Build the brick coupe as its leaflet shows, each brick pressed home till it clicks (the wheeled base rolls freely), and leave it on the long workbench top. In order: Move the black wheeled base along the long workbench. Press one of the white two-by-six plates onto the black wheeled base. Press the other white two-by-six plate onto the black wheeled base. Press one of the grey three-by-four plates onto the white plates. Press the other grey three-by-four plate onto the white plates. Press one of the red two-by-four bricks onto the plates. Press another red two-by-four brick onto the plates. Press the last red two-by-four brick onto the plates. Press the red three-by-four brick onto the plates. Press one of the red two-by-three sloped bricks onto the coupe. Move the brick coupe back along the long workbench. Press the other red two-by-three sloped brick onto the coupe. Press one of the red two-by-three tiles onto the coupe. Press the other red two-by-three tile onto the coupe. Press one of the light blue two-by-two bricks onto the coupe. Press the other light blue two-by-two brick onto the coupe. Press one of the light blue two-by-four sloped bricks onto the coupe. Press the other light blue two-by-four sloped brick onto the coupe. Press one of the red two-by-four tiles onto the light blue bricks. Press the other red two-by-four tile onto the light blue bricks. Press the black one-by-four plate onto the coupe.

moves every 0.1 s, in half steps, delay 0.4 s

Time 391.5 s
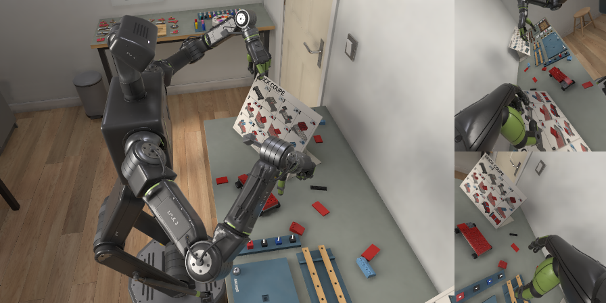C542 R539683417500600501568500574084t515497624i524596626m506597626r490540566l478539559e482679353 L522676550500600499457501590020t517478607i517429608m506457574r490460566l479461559e455668596

B537476435
B538475432
B537476434
B534478440
B529482449
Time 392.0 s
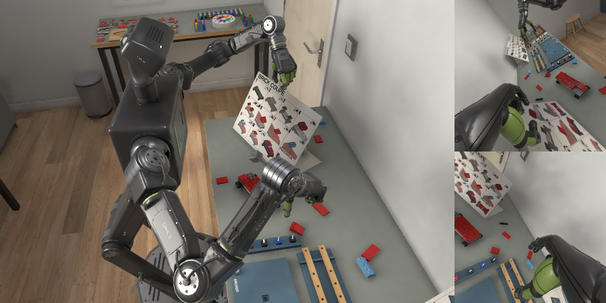C542 R543683392500600500579500562084t515497624i524596626m506597626r490540566l478539559e478679340 L547676526500600498471502596020t517478607i517429608m506457574r490460566l479461559e484668584

B521487462
B512493478
hold
hold
hold
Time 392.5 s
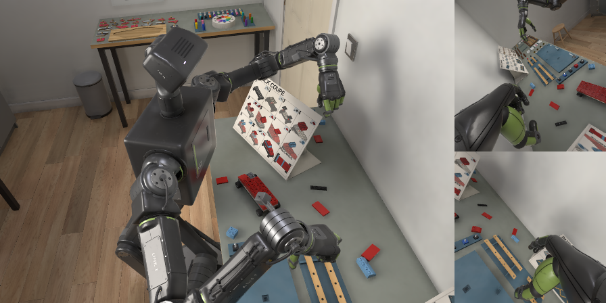C542 R542683355500600501590499543084t515497624i524596626m506597626r490540566l478539559e466678319 L576676485500600499494501600020t517478607i517429608m506457574r490460566l479461559e529668556

hold
hold
hold
hold
hold
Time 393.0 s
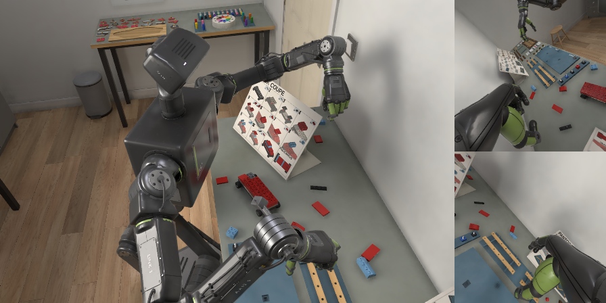C542 R540682353500600500591499541084t515497624i524596626m506597626r490540566l478539559e464678316 L577676482500600498496502600020t517478607i517429608m506457574r490460566l479461559e535668550

hold
hold
L491502486500504500500
L484510468500508500500
L475532453500512500500
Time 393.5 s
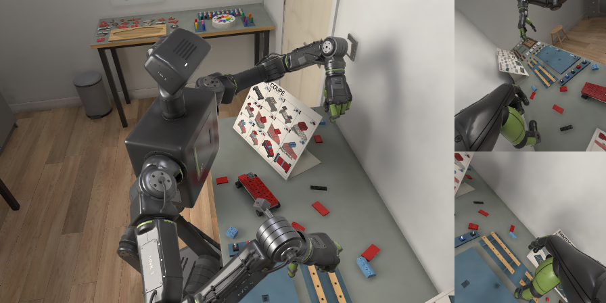C542 R541683352500600501591500541084t515497624i524596626m506597626r490540566l478539559e464679316 L578676481500600499496501600020t517478607i517429608m506457574r490460566l479461559e536668550

L470556447500514500500
L467568445498516499500
L465572443498518499500
L467574445500518500500
L467576445499518502500
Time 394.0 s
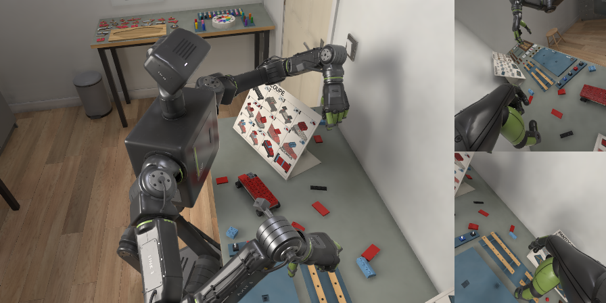C542 R541683352500600501591500541084t515497624i524596626m506597626r490540566l478539559e464679316 L575681473500600499503501600020t517478607i517429608m506457574r490460566l479461559e537670548

L468578446497516500500
L470576447498516499500
L467576447498518499500
L464576448498518499500e505536466
L467574447498516499500
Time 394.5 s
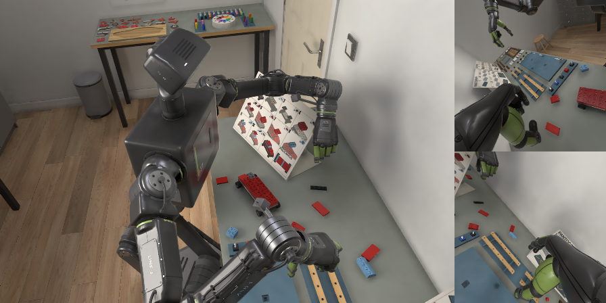C542 R541683352500600501591500541084t515497624i524596626m506597626r490540566l478539559e464679316 L566702458499600499520502598020t517478607i517429608m506457574r490460566l479461559e539680542

L470574447500516500500
L471578448500518500500
L472580451498518499500
L473580459497516500500
L477574467497514500500
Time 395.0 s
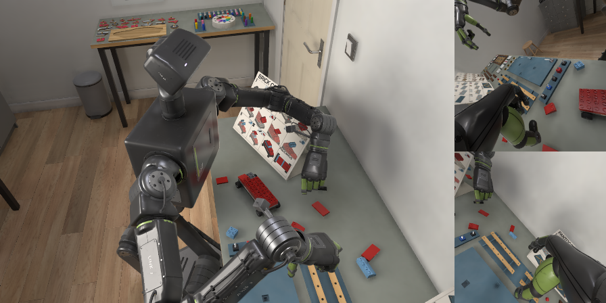C542 R541683352500600501591500541084t515497624i524596626m506597626r490540566l478539559e464679316 L557724442499600498535502594020t517478607i517429608m506457574r490460566l479461559e540691533

L488562483498508499500
L497546498
L499524504
L498506503500500500500
hold
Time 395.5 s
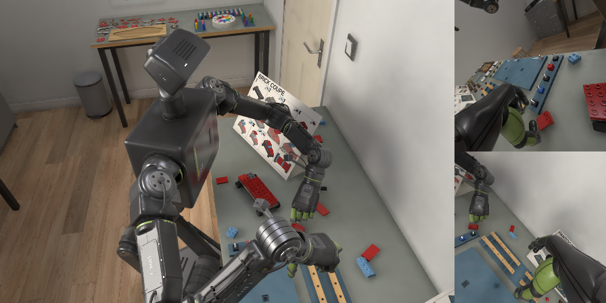C542 R541683352500600501591499541084t515497624i524596626m506597626r490540566l478539559e464679316 L551746430498600497549503587020t517478607i517429608m506457574r490460566l479461559e539702521

hold
hold
hold
hold
L500496503
hold
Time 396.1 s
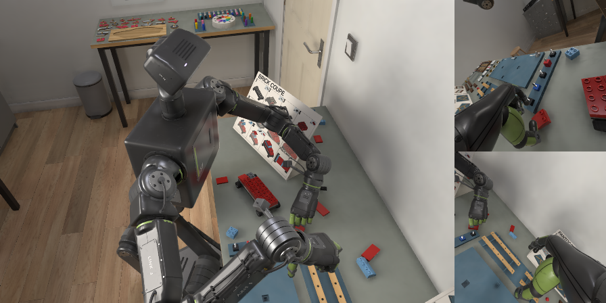C542 R541683352500600501591499541084t515497624i524596626m506597626r490540566l478539559e464679316 L551751430498600498549503587020t517478607i517429608m506457574r490460566l479461559e538705520

L500498503
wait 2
L499514504500502500500
L501530506
L498538506
L498540506
L499534504
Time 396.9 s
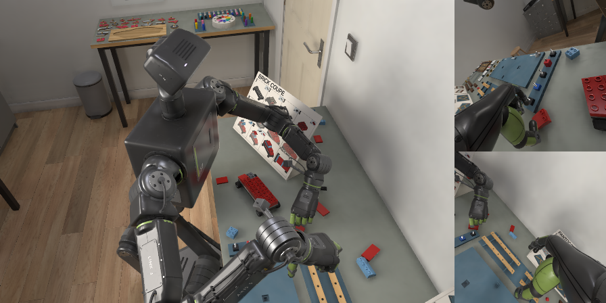C542 R541683352500600501591499541084t515497624i524596626m506597626r490540566l478539559e464679316 L551751431498600498549503587020t517478607i517429608m506457574r490460566l479461559e538705520

L498524503
L498512503
L499502502498502499500
hold
L499498502
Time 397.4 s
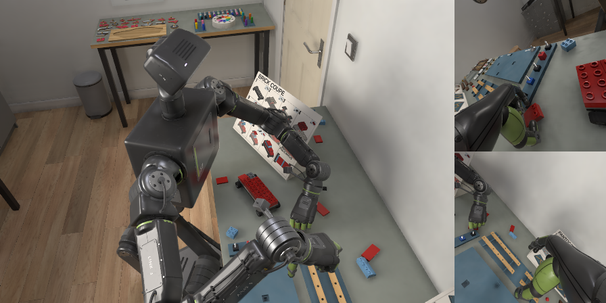C542 R541683352500600501591499541084t515497624i524596626m506597626r490540566l478539559e464679316 L551760431498600498550503586020t517478607i517429608m506457574r490460566l479461559e535708519

Lt500495500i500506500
hold
Li501506500
Lt500499499i501502498
Lt500495498i501505497m500500498r500500498l500499498
